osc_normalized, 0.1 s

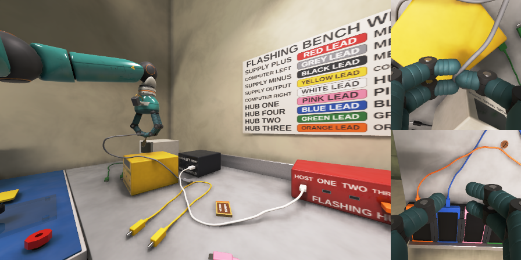R 334 -440 231, 0 0 -100, 26 96 0, 22, tips 0 -20 146, 12 19 147, -12 19 146. L 554 374 159, 0 1 -100, -21 98 1, 0, tips 0 8 129, 12 -4 131, -12 -4 130. Base. Head 22 0. Camera 182 34 186, 93 37 0, 37 -93 0

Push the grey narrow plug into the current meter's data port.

[0.000, 0.000, 0.000, 0.000, 0.000, 0.000, 0.66, 0.000, 0.000, 0.000, 0.000, 0.000, 0.000, 0.000, 0.000, 0.000, 0.007, -0.026, -0.009, 0.000, 0.001, -0.111, 1.00, 0.000, 0.000, 0.000, 0.000, 0.000, 0.000, 0.000, 0.000, 0.000, 0.000, 0.000, 0.000, 0.000, 0.000]
